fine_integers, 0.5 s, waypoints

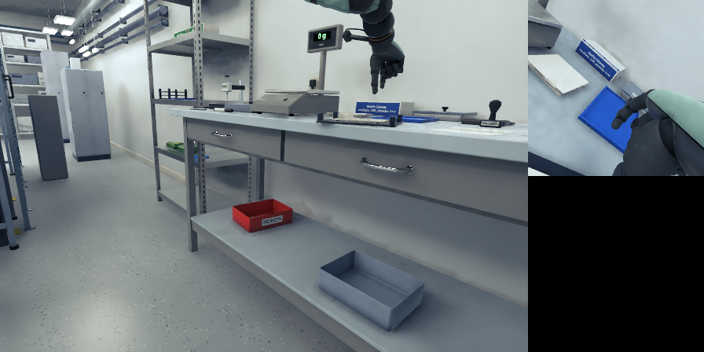R 379 -184 761, 19 4 -98, 96 19 19, 47, tips 15 3 125, 24 86 123, 5 44 74, -11 40 66, -27 37 60. Base. Camera -480 -673 715, 62 74 -25, 77 -64 2
37923,-18438,76073,19175,23214,2255,4727,1545,279,12458,2416,8631,12282,500,4381,7411,-1132,4027,6592,-2695,3719,5983,0,0,0

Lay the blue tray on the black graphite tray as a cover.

46173,-19126,75180,19948,20392,3864,2026,1562,2224,10798,2256,6630,10970,500,4380,7401,-1128,4050,6585,-2660,3699,6015,-20,-1,0
